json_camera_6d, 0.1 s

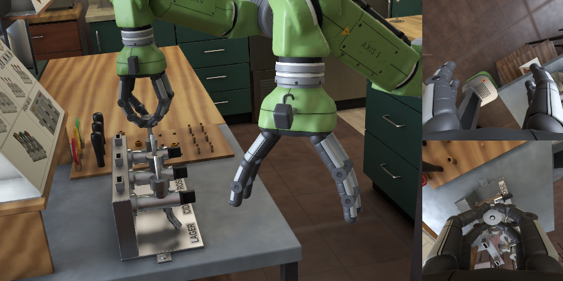R -125 -46 1030, 8 92 38, 98 0 -21, 6, tips 19 -11 145, 18 11 145, -18 11 145, -18 -10 146. L 108 78 667, 0 98 21, -92 -9 38, 126, tips 18 74 147, 18 -74 147, -18 -74 147, -18 74 147. Base. Camera 501, -7 -92 -38
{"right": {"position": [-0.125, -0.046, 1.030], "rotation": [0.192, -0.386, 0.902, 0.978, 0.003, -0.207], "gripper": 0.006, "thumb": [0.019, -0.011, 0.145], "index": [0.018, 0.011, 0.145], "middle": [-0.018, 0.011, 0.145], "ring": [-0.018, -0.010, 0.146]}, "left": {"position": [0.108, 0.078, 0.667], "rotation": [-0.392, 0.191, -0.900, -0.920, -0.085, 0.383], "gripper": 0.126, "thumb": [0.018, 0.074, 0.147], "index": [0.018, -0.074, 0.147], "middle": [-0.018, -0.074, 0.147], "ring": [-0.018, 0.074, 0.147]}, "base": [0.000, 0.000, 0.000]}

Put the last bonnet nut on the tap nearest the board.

{"right": {"position": [-0.125, -0.043, 1.031], "rotation": [0.193, -0.386, 0.902, 0.978, 0.004, -0.207], "gripper": 0.000, "thumb": [0.018, -0.001, 0.140], "index": [0.020, -0.006, 0.137], "middle": [-0.016, -0.005, 0.138], "ring": [-0.016, 0.007, 0.138]}, "left": {"position": [0.108, 0.077, 0.668], "rotation": [-0.392, 0.190, -0.900, -0.920, -0.086, 0.383], "gripper": 0.126, "thumb": [0.018, 0.074, 0.147], "index": [0.018, -0.074, 0.147], "middle": [-0.018, -0.074, 0.147], "ring": [-0.018, 0.074, 0.147]}, "base": [0.000, 0.000, 0.000]}
